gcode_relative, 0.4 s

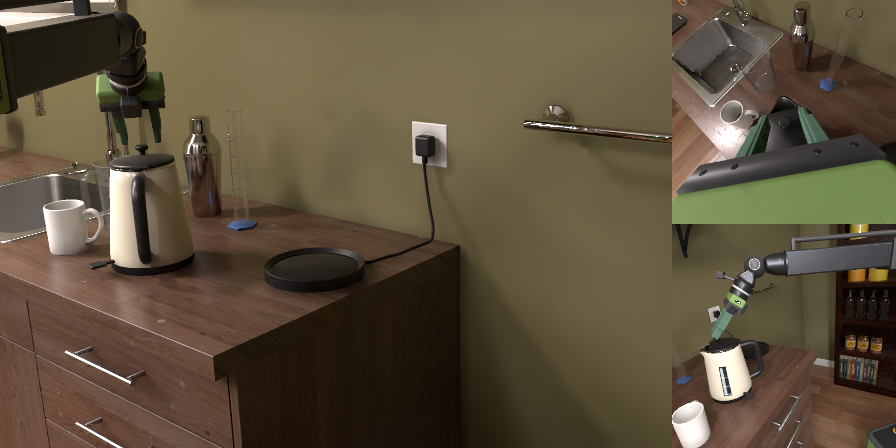R 187 999 1156, -5 64 -76, 100 8 0, 49. Camera 488 -628 1456, 3 96 -29, 100 -4 -5

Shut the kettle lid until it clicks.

G91 G1 X-0.7 Y4.4 Z-10.3 A-3.7 B-0.4 C0.0 S48.9
